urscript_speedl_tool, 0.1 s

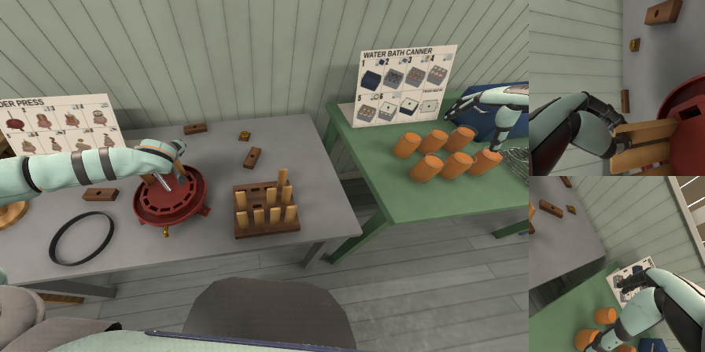R 416 260 302, 20 98 6, -31 0 95, 81, tips 13 -10 103, 18 89 104, 3 90 105. L -306 477 429, -53 81 24, -34 5 -94, 8, tips 12 -28 104, 21 -47 106, 5 -48 105. Base. Camera 646, -1 81 59, 100 1 0

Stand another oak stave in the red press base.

speedl(in_tool([0.000, 0.000, 0.000, 0.00, 0.00, 0.00]), a=5) # right
rq_move(0) # right
set_thumb([0.000, 0.000, 0.000]) # right
set_index([0.000, 0.000, 0.000]) # right
set_middle([0.000, 0.000, 0.000]) # right
speedl(in_tool([0.000, 0.000, 0.000, 0.00, 0.00, 0.00]), a=5) # left
rq_move(226) # left
set_thumb([0.003, 0.011, 0.000]) # left
set_index([-0.002, -0.015, 0.000]) # left
set_middle([-0.002, -0.015, 0.000]) # left
set_base([0.000, 0.000, 0.00])
